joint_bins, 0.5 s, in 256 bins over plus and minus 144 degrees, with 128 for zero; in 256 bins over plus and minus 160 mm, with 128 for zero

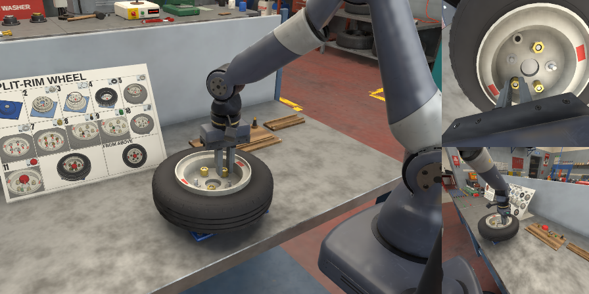R joints -30 36 92 0 52 -140, 438 215 86, 0 0 -100, 18 98 0, 16. Torso joints 530. Base. Camera -202 661 573, 73 -49 -48, -55 -83 2

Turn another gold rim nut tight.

128 128 128 128 128 177 17 128 128 128 128
